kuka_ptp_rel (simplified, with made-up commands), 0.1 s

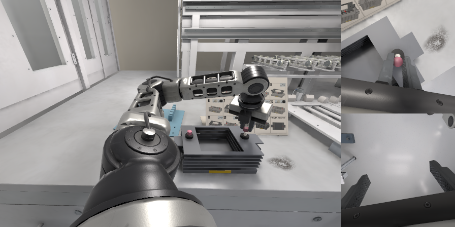R joints 95 18 68 110 78 107 49, 160 -554 1023, 0 0 -100, 0 100 0, 110. L joints 73 83 -61 113 70 -90 -119, 433 441 979, 37 24 -90, 55 -84 0, 17. Torso joints 358. Base. Head 77 28. Camera 61 89 1260, 20 86 -47, 97 -23 0

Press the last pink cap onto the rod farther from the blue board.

L: PTP_REL {A1 -0.21, A2 -0.22, A3 -0.12, A4 -0.61, A5 -0.24, A6 0.39, A7 -0.31}
L: GRIP(0.0)
